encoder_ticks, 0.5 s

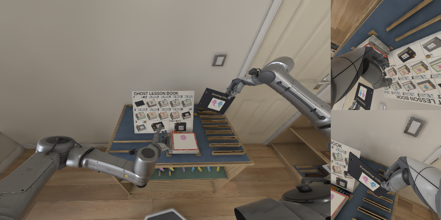R joints 16 75 4 112 77 -78 43, 581 -488 1096, -4 34 -94, 98 -17 -10, 0, tips 17 44 134, 24 59 135, 6 57 135, -12 56 131. L joints 59 29 -99 125 -13 -77 -57, 518 -79 967, 95 -30 8, 6 42 91, 36, tips 14 -25 134, 26 -77 135, 7 -77 135, -11 -44 71. Torso joints 758. Base. Head -12 41. Camera 137 -20 1464, 73 -15 -66, -20 -98 0
2228,2896,2094,3323,2927,1164,2542,0,17,44,134,24,59,135,6,57,135,-12,56,131,2717,2373,923,3475,1898,1169,1396,36,14,-25,134,26,-77,135,7,-77,135,-11,-44,71,758,0,0,2048,1914,2520

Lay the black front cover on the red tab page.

2219,2864,2112,3330,2975,1172,2580,0,15,67,124,22,45,129,6,48,130,-12,54,130,2763,2398,839,3444,1788,1213,1299,36,14,-25,134,26,-77,135,7,-77,135,-11,-44,71,758,0,0,2048,1914,2520
